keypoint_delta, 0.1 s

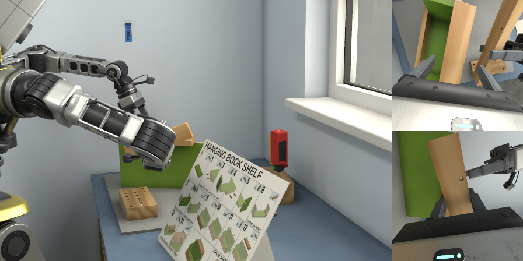R -138 418 1706, -5 0 100, -37 -93 -2, 49. L -178 388 1791, 41 91 -6, -16 1 -99, 100. Base. Camera 613, -1 22 98, 100 3 0

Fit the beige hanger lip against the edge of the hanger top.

R493519509483494499518505501 L500500500 B500500500
